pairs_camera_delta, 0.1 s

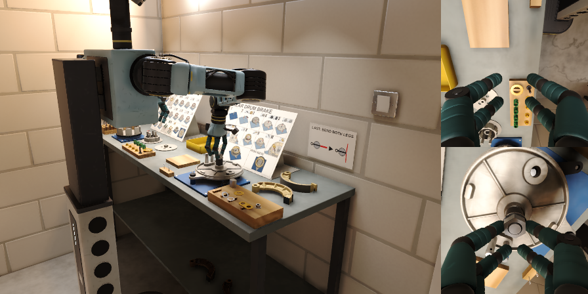R -20 27 1364, -8 94 32, -44 26 -86, 22, tips 19 -19 131, 19 20 131, -19 12 129, -19 -11 129. L -301 -126 1555, -1 96 29, -81 16 -57, 32, tips 19 24 131, 19 -24 131, -19 -24 131, -19 23 131. Base. Camera 527, 0 -96 -29

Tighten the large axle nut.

R: position x=+7 y=-2 z=+6 rotation rx=-0.2 ry=+30.2 rz=+9.1 grip=-15 thumb thumb_x=+0 thumb_y=+5 thumb_z=-2 index index_x=+0 index_y=-8 index_z=-2 middle middle_x=+0 middle_y=+1 middle_z=+0 ring ring_x=+0 ring_y=-1 ring_z=+0 | L: position x=+0 y=+0 z=+0 rotation rx=+0.1 ry=+0.0 rz=+0.0 thumb thumb_x=+0 thumb_y=+1 thumb_z=+0 index index_x=+0 index_y=+0 index_z=+0 middle middle_x=+0 middle_y=-1 middle_z=+0 ring ring_x=+0 ring_y=+1 ring_z=+0 | base forward=+0 left=+0 turn_left=+0.0
